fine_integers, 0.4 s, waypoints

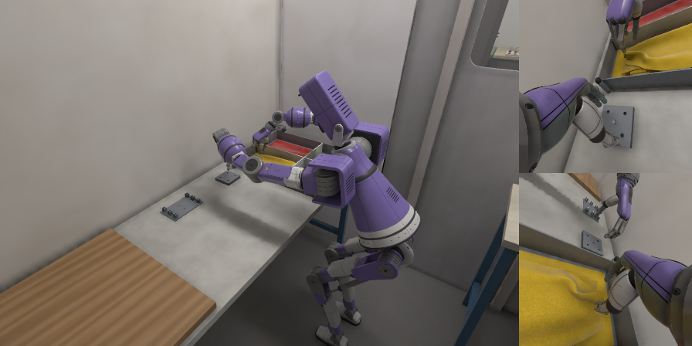R 675 -165 897, 17 -2 -98, 48 88 7, 29, tips 15 17 124, 15 77 125, 7 44 74, -10 41 66. L 700 67 904, -6 8 -99, -58 81 10, 70, tips 15 -4 125, 21 -89 125, 4 -89 125, -13 -90 122. Base. Camera -335 1154 1760, 52 -68 -52, -80 -60 -2
67548,-16531,89666,7390,28757,425,2861,1476,1668,12432,1506,7703,12545,660,4356,7372,-981,4050,6609,70012,6671,90363,9565,-29543,-1486,6980,1480,-425,12470,2074,-8891,12544,413,-8919,12520,-1276,-9023,12176,0,0,0

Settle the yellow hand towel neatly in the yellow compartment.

67737,-15614,89473,11195,28238,-124,2994,1475,1552,12432,1507,7742,12546,657,4358,7382,-981,4005,6543,70002,6662,90343,9566,-29545,-1483,7045,1494,-391,12469,2073,-8874,12543,408,-8881,12518,-1280,-9003,12177,-6,3,4
